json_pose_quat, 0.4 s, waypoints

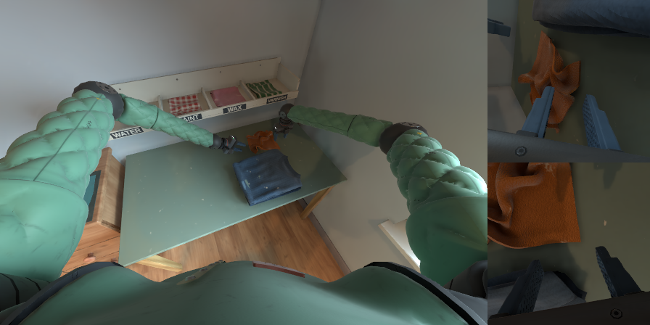R 923 -240 872, 6 2 -100, 38 -92 1, 63. L 858 11 848, 32 -75 -58, -23 53 -82, 35. Base. Head 0 52. Camera 145 -2 1620, 61 0 -79, 0 -100 0
{"right": {"position": [0.923, -0.240, 0.872], "rotation": [0.004, -0.980, -0.196, -0.031], "gripper": 0.063}, "left": {"position": [0.858, 0.011, 0.848], "rotation": [0.092, -0.179, 0.869, -0.452], "gripper": 0.035}, "base": [0.000, 0.000, 0.000], "head": [0.000, 0.906]}

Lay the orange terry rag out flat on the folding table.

{"right": {"position": [0.925, -0.237, 0.856], "rotation": [0.005, -0.983, -0.184, -0.025]}, "left": {"position": [0.866, 0.011, 0.832], "rotation": [0.084, -0.164, 0.873, -0.453]}}
